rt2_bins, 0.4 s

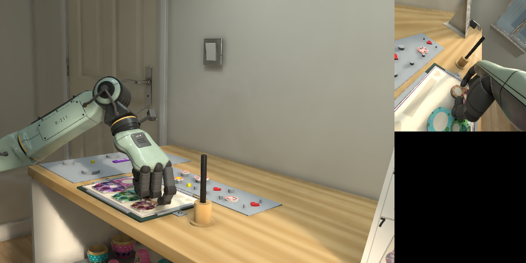R 338 -565 813, 5 -3 -100, -36 -93 1, 18, tips 21 31 129, 23 81 131, 8 54 76, -14 52 67. Camera -415 -1090 1140, 86 48 -18, 49 -87 3

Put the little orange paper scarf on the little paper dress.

0 128 127 130 128 128 120 249 128 128 128 128 128 128 128 128 128 128 128 128
